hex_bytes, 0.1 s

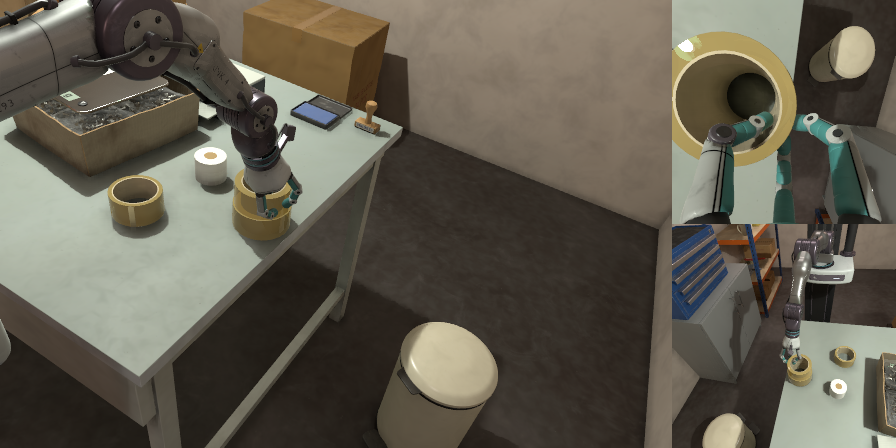R -24 562 706, 22 93 28, 63 8 -77, 19, tips 0 -19 123, 12 7 121, -13 7 120. Camera 641, 9 64 76, 99 -14 0

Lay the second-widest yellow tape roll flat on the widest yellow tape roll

8247F879680080080066D80075A7FF89785480776F854807
